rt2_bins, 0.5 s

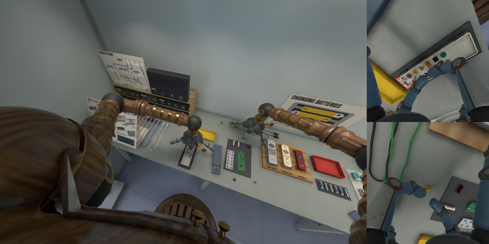R 740 -257 39, 0 1 -100, -90 44 0, 17, tips 0 -19 163, 144 0 159, 0 18 163, -146 0 158. L 495 107 52, 0 0 -100, -99 -16 0, 7, tips 0 13 163, 145 0 157, 0 -14 163, -146 0 158. Base. Head 20 52. Camera 109 25 839, 58 21 -79, 34 -94 0

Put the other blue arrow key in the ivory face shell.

0 128 128 128 128 128 128 233 128 128 128 128 128 128 128 128 128 128 128 128 168 189 140 128 128 103 245 128 128 128 128 128 128 128 128 128 128 128 128 128 128 128 128 128
